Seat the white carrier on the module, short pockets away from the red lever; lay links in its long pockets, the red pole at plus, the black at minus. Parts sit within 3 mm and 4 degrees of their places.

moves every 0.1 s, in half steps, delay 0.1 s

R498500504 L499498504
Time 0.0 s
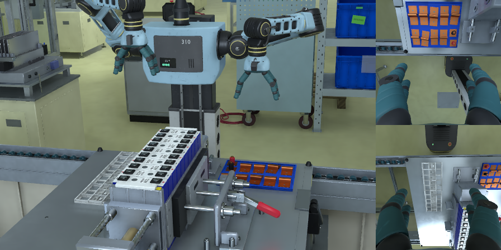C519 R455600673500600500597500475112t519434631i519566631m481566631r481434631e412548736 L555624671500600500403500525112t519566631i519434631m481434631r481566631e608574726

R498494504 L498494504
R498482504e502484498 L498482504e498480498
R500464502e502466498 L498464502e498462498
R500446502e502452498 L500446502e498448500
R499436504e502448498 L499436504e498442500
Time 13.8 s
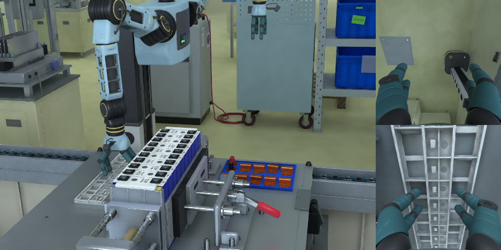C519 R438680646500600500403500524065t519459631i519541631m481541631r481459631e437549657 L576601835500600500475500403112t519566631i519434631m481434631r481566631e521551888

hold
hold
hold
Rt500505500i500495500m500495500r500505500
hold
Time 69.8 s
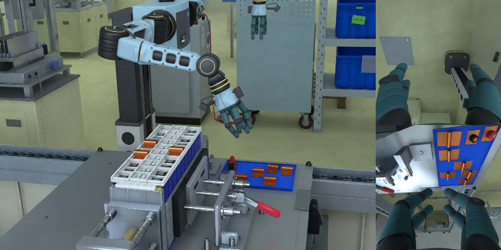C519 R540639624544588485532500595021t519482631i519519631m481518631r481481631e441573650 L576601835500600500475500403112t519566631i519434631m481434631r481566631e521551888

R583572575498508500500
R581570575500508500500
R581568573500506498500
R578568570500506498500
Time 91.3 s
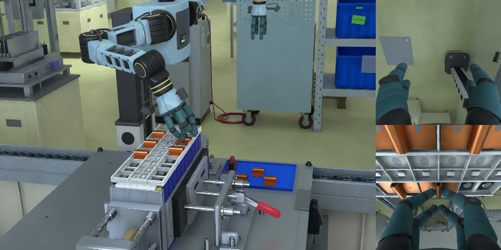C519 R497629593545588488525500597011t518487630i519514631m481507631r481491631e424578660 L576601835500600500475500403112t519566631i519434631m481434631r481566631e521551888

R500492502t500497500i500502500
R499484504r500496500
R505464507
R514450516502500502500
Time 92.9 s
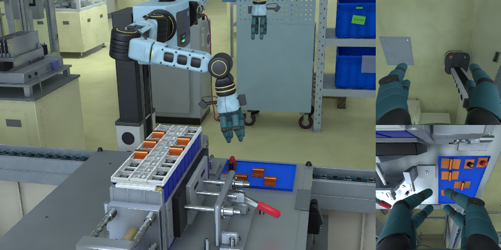C519 R534644623518598495525500597020t518482630i519518631m481518631r481482631e452574646 L576601835500600500475500403112t519566631i519434631m481434631r481566631e521551888

R535602543
R526594534500500502500
R517582522
R510568513
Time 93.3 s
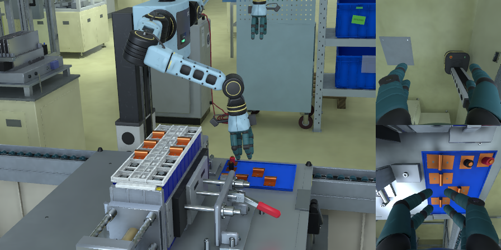C519 R541662631515599496525500597020t518482630i519518631m481518631r481482631e463577645 L576601835500600500475500403112t519566631i519434631m481434631r481566631e521551888

R503552504
R500536502
R498520502
hold
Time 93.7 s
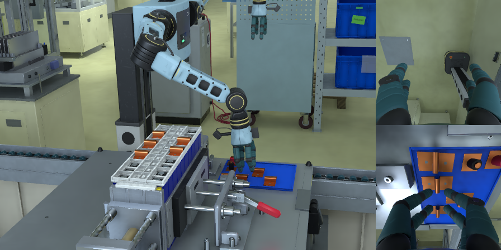C519 R543673633515599496525500597020t518482630i519518631m481518631r481482631e468580645 L576601835500600500475500403112t519566631i519434631m481434631r481566631e521551888

hold
hold
R498502498
R499508496
R499516496
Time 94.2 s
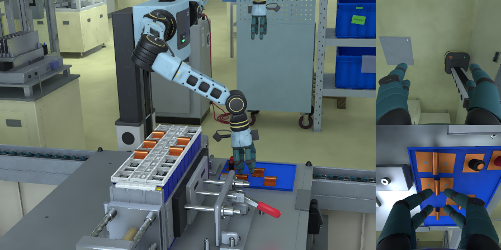C519 R543674633515599496525500597020t518482630i519518631m481518631r481482631e468581645 L576601835500600500475500403112t519566631i519434631m481434631r481566631e521551888

R498520498
R498520500
R498516502
hold
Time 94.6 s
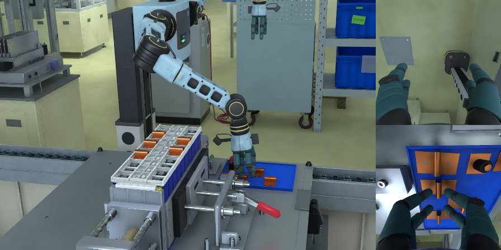C519 R543677632515599496525500597020t518482630i519518631m481518631r481482631e470582645 L576601835500600500475500403112t519566631i519434631m481434631r481566631e521551888

R498504502500500500500
hold
hold
hold
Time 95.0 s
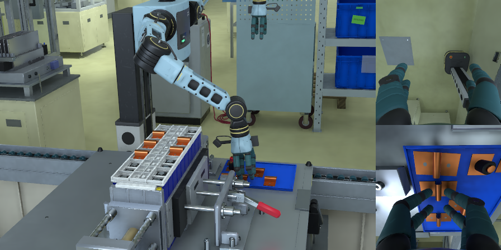C519 R543679632515599496525500597020t518482630i519518631m481518631r481482631e470582645 L576601835500600500475500403112t519566631i519434631m481434631r481566631e521551888

Rt500503500i500496500m500496500r500505500
hold
Rt500503500i500496500m500496500
Rt500503500i500496500m500496500r500505500
Rt500503500i500496500m500496500r500505500
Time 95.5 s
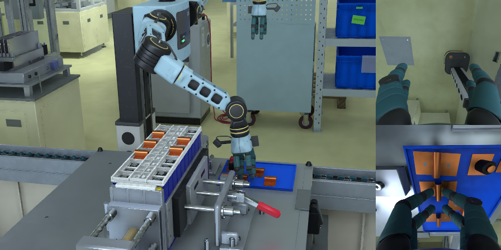C519 R543679632515599496525500597013t518485630i519514631m481514631r481486631e471582645 L576601835500600500475500403112t519566631i519434631m481434631r481566631e521551888

Rt500503500i500496500m500496500r500505500
Rt500503500i500496500m500496500r500505500
Rt500499500i500501500m500496500r500505500
Rm500496500r500505500
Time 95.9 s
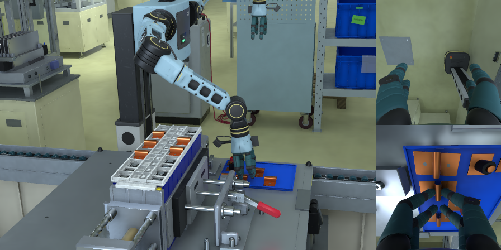C519 R543679632515599496525500597009t518487631i519512631m481510631r481492631e471582645 L576601835500600500475500403112t519566631i519434631m481434631r481566631e521551888

Rm500496500
Ri500498499m500499499r500501499
Rt500504499i500493498m500494497r500506497
Rt500507498i500488496m500490495r500511495
Rt500508497i500487495m500488494r500513494
Rr500512494
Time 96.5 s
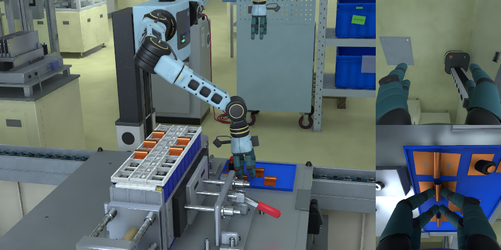C519 R543679632515599496525500597007t518488630i519511631m481507630r481495631e471582645 L576601835500600500475500403112t519566631i519434631m481434631r481566631e521551888

Ri500488495
Rt500507497
hold
R498496500
R498492500
R498486500
R498478502
R498464502
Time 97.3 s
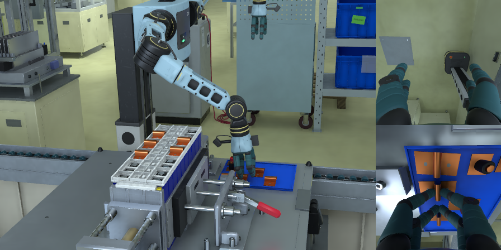C519 R543678632515599496525500597006t518488630i519510630m481507630r481496631e470582645 L576601835500600500475500403112t519566631i519434631m481434631r481566631e521551888

R496442499
R487420492
R474398485
R461388477
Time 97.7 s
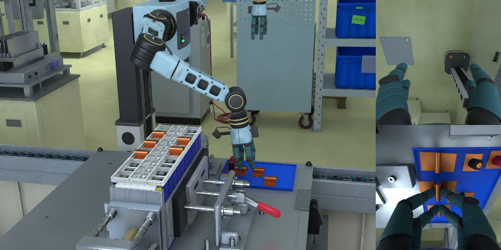C519 R542669631515599496525500597006t518488630i519510630m481507630r481496631e466579645 L576601835500600500475500403112t519566631i519434631m481434631r481566631e521551888

R451382470
R448382467e436482512
R446382465e440490514
R446382465e446496515 Le502504498
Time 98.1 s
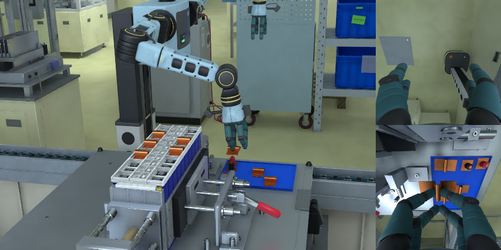C519 R535649626516599496525500597006t518488630i519510630m481507630r481496631e454574646 L576601835500600500476500403112t519566631i519434631m481434631r481566631e521551888

R444382465e454494512
R436390464e456496515
R420406462e451498520
R408432464e445502523
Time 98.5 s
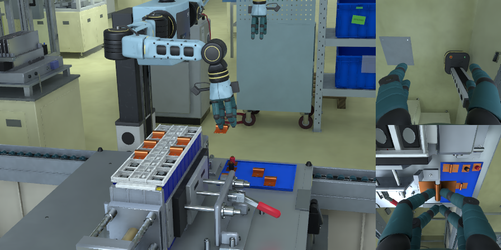C519 R525629620516599496525500597006t518488630i519510630m481507630r481496631e444573648 L576601835500600500475500403112t519566631i519434631m481434631r481566631e521552888

R401462467e442504529
R409490472e450504528
R426512480e459504525
R449524487
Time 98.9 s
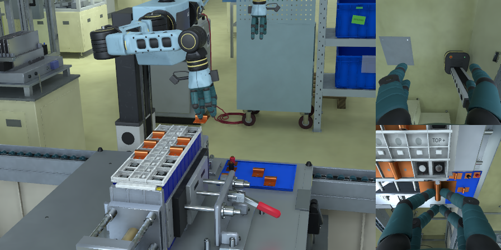C519 R510621614516599496525500597006t518488630i519510630m481507630r481496631e434574653 L576601835500600500475500403112t519566631i519434631m481434631r481566631e522552888

R472526494
R488520498
R494512501
hold
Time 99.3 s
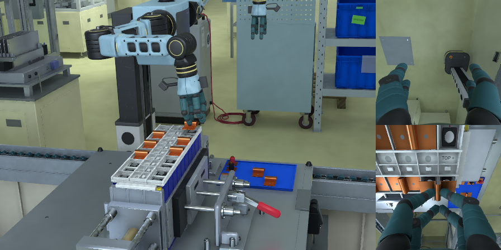C519 R503625612515599496524500597006t518488630i519510630m481507630r481496631e430574655 L576601835500600500476500403112t519566631i519434631m481434631r481566631e522552888

hold
hold
R499502504
R499506504
R499514504
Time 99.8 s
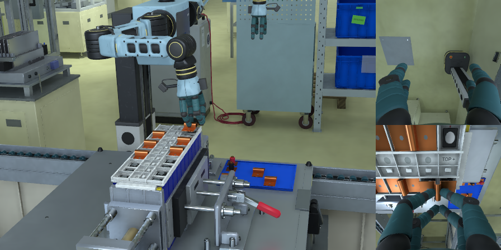C519 R503626612515599496525500597006t518488630i519510630m481507630r481496631e430574656 L576601835500600500475500403112t519566631i519434631m481434631r481566631e522552888

R498518504
R498518502
R498514502
R498508502
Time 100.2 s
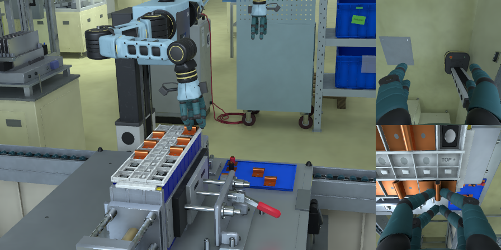C519 R503629612515599496525500597006t518488630i519510630m481507630r481496631e430574656 L576601835500600500475500403112t519566631i519434631m481434631r481566631e522552888

hold
hold
hold
R498488502
R498480502
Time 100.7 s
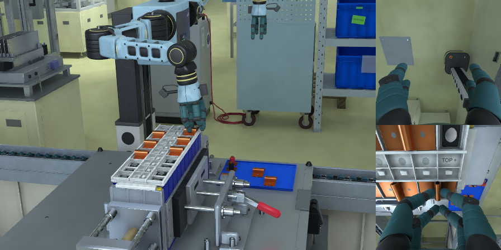C519 R503630612515599496525500597006t518488630i519510630m481507630r481496631e430574656 L576601835500600500475500403112t519566631i519434631m481434631r481566631e522552888

R498474502
R498478504
R498484504
R498492502
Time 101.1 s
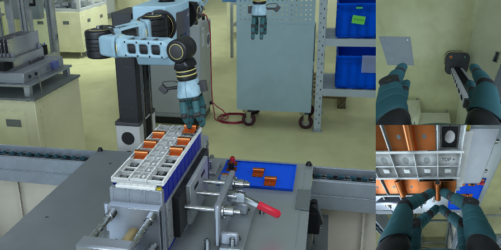C519 R503627612515599496525500597006t518488630i519510630m481507630r481496631e430574656 L576601835500600500475500403112t519566631i519434631m481434631r481566631e522552888

hold
hold
hold
R498502502500502500500
R498506502
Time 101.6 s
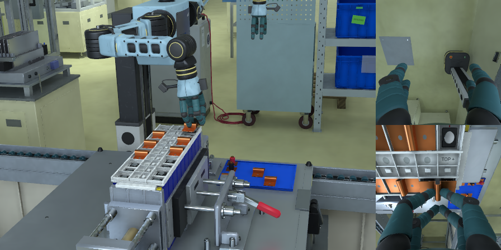C519 R503626612515599496525500597006t518488630i519510630m481507630r481496631e430574656 L576601835500600500475500403112t519566631i519434631m481434631r481566631e522552888

R498512502
R498518502
R498518504
R498514504
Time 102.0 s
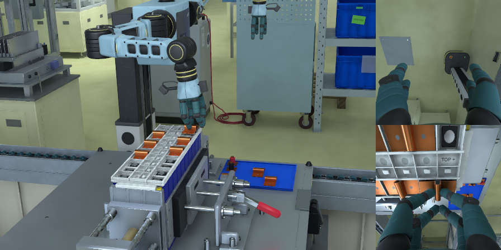C519 R503628612515599496525500597006t518488630i519510630m481507630r481496631e430574656 L576601835500600500475500403112t519566631i519434631m481434631r481566631e522552888

hold
R498502502
hold
hold
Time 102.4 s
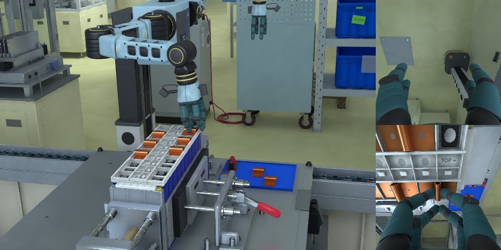C519 R503630612515599496525500597006t518488630i519510630m481507630r481496631e430574656 L576601835500600500475500403112t519566631i519434631m481434631r481566631e522552888

hold
R498496502t500503499i500494497m500494497r500506497
Rt500501500i500501500m500499500r500499500
Rt500498500i500502500m500502500r500498500
Rt500496500i500504500m500504500r500496500
Rt500489500i500510500m500513500r500485500
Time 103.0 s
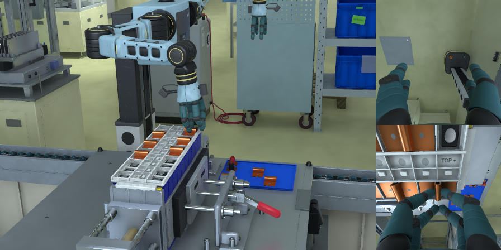C519 R503630612515599496525500597009t518487630i519512631m481508631r481494631e430574656 L576601835500600500475500403112t519566631i519434631m481434631r481566631e522552888

R498496502t500483500i500517500m500520500r500477500
R498492502t500487500
R500484502t500493501m500512500e500506502
R503466506500498500500e502506498
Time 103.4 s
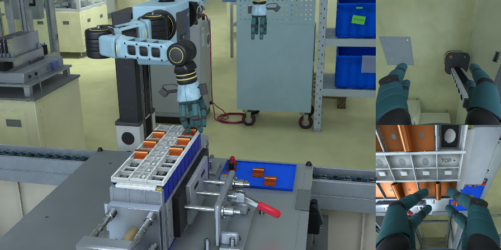C519 R503630612515599496525500597038t518472630i519526631m481524631r481476631e430574656 L576601835500600500475500403112t519566631i519434631m481434631r481566631e522552888

R511452511500494502500e507504495
R522464521497484506500
R531488528495470511500
R538514533492462515500
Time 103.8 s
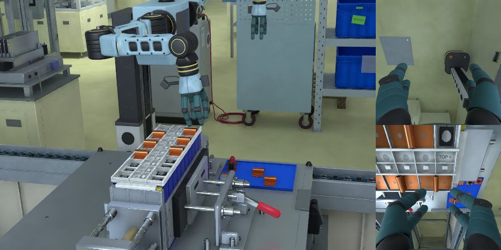C519 R505624614514599496522501598043t518470631i519530631m481530631r481470631e431574655 L576601835500600500475500403112t519566631i519434631m481434631r481566631e522552888

R544528536490458515500
R548534536490458515500
R548536534492458515500
R548536532492458515500
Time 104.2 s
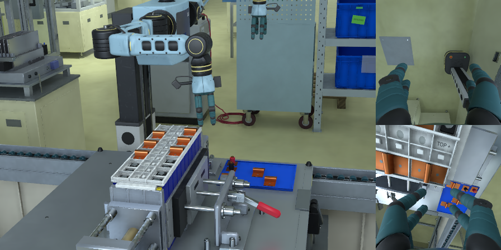C519 R512627620506600493498507600043t518470631i519530631m481530631r481470631e437573651 L576601835500600500475500403112t519566631i519434631m481434631r481566631e522552888

R549538526492458515500
R550538520490458513500
R550540516490458513500
R553540511490458513500
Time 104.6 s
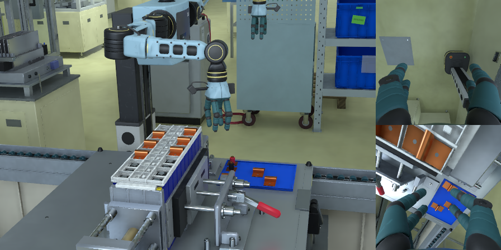C519 R521634624499599489472510595044t518470631i519530631m481530631r481470631e447573648 L576601835500600500475500403112t519566631i519434631m481434631r481566631e522552888

R554540507490458515500
R554540505492458515500
R554542503490458515500
R556542501490458513500
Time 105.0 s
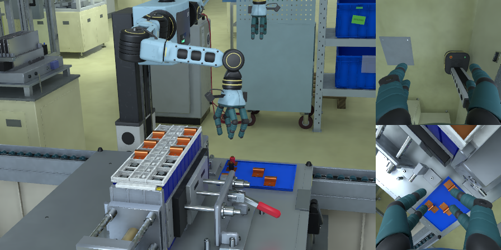C519 R530642625494598483448511584044t518470631i519530631m481530631r481470631e459575645 L576601835500600500475500403112t519566631i519434631m481434631r481566631e521552888

R556542501490458513500
R556542501490458513500
R554542501490458515500e574512505
R555542499490458515500
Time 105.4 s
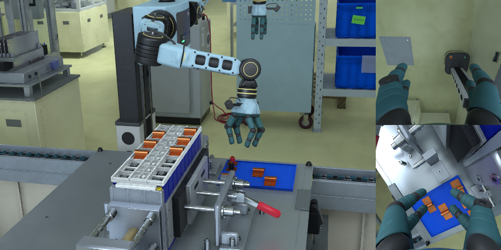C519 R540649625490597476427510568044t518470631i519530631m481530631r481470631e471578644 L576601835500600500475500403112t519566631i519434631m481434631r481566631e521552888

R555542499490458515500
R555542499490458513500
R552540501490458513500
R544540500491460511500
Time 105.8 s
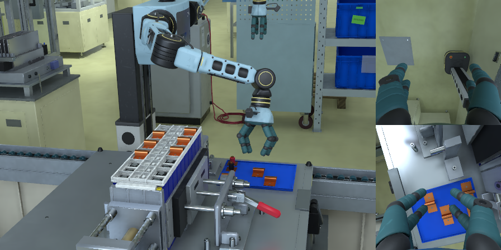C519 R550657625488594468412505547044t518470631i519530631m481530631r481470631e484581647 L576601835500600500475500403112t519566631i519434631m481434631r481566631e521552888

R536542501491464511500
R526548499493476507500
R518554500
R510548499
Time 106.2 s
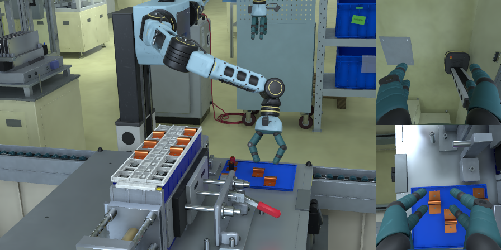C519 R557665625489592461404499527044t518470631i519530631m481530631r481470631e493584650 L576601835500600500475500403112t519566631i519434631m481434631r481566631e521552888

R502538500500498498500
R498520500
hold
hold
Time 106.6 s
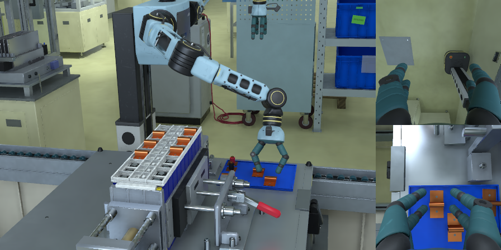C519 R559672625489591461403499525044t518470631i519530631m481530631r481470631e496588652 L576601835500600500475500403112t519566631i519434631m481434631r481566631e521552888

hold
hold
R502504498
R505508495
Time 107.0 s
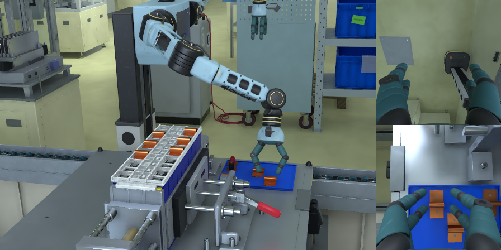C519 R559672625490591461403500525044t518470631i519530631m481530631r481470631e496588652 L576601835500600500475500403112t519566631i519434631m481434631r481566631e521552888

R505514495
R501516496
R500518500
R498514502
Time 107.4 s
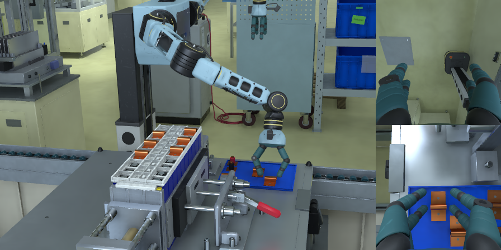C519 R560675624490591461403500525044t518470631i519530631m481530631r481470631e497589653 L576601835500600500475500403112t519566631i519434631m481434631r481566631e521552888

R498508500
hold
hold
hold
R498500502t500513499i500488500m500489500r500512500
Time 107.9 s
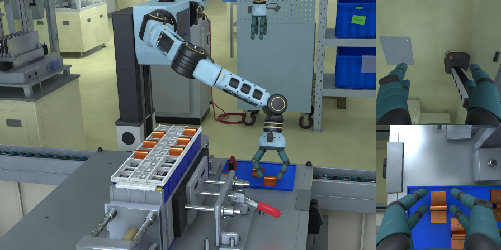C519 R560677624490591461403500525044t518470631i519530631m481530631r481470631e498590653 L576601835500600500475500403112t519566631i519434631m481434631r481566631e521552888

R498502502
Rt500511500i500488500m500488500r500512500
Ri500495500m500501500r500499500
Rt500500499i500499500m500497499r500504499
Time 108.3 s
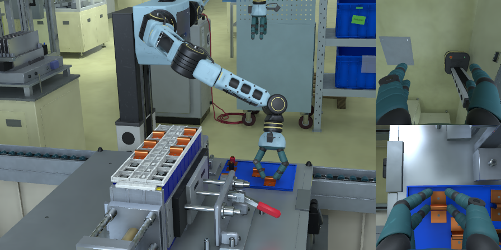C519 R560677624490591461403500525020t518483631i519518631m481524632r481476632e498590654 L576601835500600500475500403112t519566631i519434631m481434631r481566631e521552888

Rt500502498i500496498m500491497r500509497
Rt500505498i500491497m500486496r500515496
Rt500506498i500489496m500484495r500516495
Ri500492497
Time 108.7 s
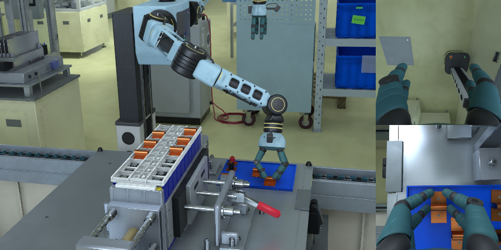C519 R560677624490591461403500525011t518486629i519513629m481524631r481477631e498590654 L576601835500600500475500403112t519566631i519434631m481434631r481566631e521552888

Ri500496498
Rm500485496
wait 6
R498500500
hold
hold
R498496500
R498492500
R498482500
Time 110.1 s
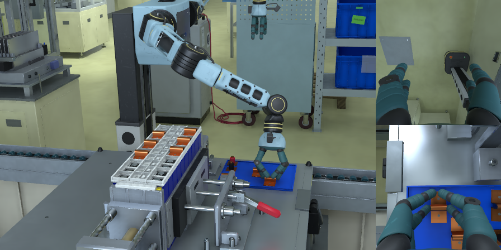C519 R560677624490591461403500525002t518489628i519507627m481524631r481477631e498590654 L576601835500600500475500403112t519566631i519434631m481434631r481566631e521552888

R498472500
R496452499
R494432499
R485406490
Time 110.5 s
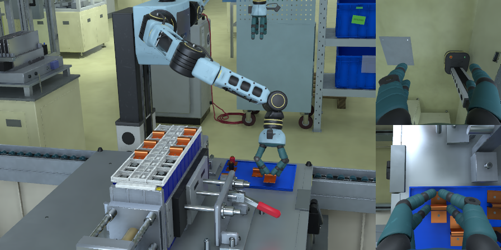C519 R560673624490591461403500525002t518489628i519507627m481524631r481477631e497588652 L576601835500600500475500403112t519566631i519434631m481434631r481566631e521552888

R475390477
R455392458
R437404442
R421422425
